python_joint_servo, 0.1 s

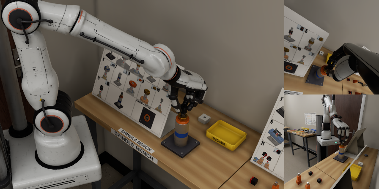R joints 12 -12 133 29 34 -66, 518 -9 190, 3 1 -100, 96 28 3, 18, tips 21 44 176, 34 83 178, 8 84 178, -14 58 84, -30 58 76. Torso joints 579. Base. Camera 23 -1036 1078, 25 76 -60, 95 -31 1
arm.servo_j([0.213, -0.214, 2.321, 0.508, 0.598, -1.148])
arm.gripper.move(0.018)
arm.move_thumb(0.021, 0.044, 0.176)
arm.move_index(0.034, 0.083, 0.178)
arm.move_middle(0.008, 0.084, 0.178)
arm.move_ring(-0.014, 0.058, 0.084)
arm.move_little(-0.030, 0.058, 0.076)
torso.move(0.579)
base.move(0.000, 0.000, 0.000)

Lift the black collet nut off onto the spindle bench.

arm.servo_j([0.219, -0.209, 2.315, 0.518, 0.614, -1.183])
arm.gripper.move(0.003)
arm.move_thumb(0.022, 0.055, 0.173)
arm.move_index(0.032, 0.074, 0.176)
arm.move_middle(0.008, 0.079, 0.175)
arm.move_ring(-0.014, 0.059, 0.081)
arm.move_little(-0.030, 0.059, 0.074)
